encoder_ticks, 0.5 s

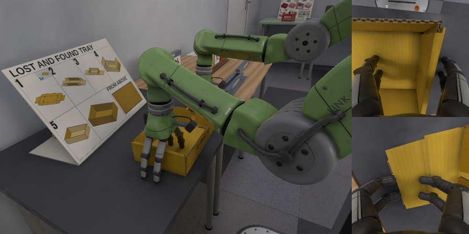R joints 9 -31 70 51 41 -110 -54, 428 -227 762, 1 10 -100, 16 98 10, 42, tips 18 -34 131, 18 24 129, -18 24 129, -18 -27 130. L joints -19 -15 33 87 133 130 64, 409 87 775, 2 0 -100, -3 100 0, 126, tips 19 74 147, 18 -74 147, -18 -73 147, -18 74 147. Torso joints 712. Base. Camera 146 481 1169, 43 -76 -49, -88 -46 -5
2149,1691,2847,2632,2518,792,1439,42,18,-34,131,18,24,129,-18,24,129,-18,-27,130,1837,1873,2420,3035,3562,3523,2771,126,19,74,147,18,-74,147,-18,-73,147,-18,74,147,712,0,0,2048

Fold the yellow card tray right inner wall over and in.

2168,1869,2846,2401,2662,616,1545,35,19,-28,130,18,26,130,-18,27,130,-18,-28,130,1811,1887,2409,3005,3524,3520,2791,117,18,74,147,18,-65,149,-18,-70,148,-18,74,147,711,0,0,2048
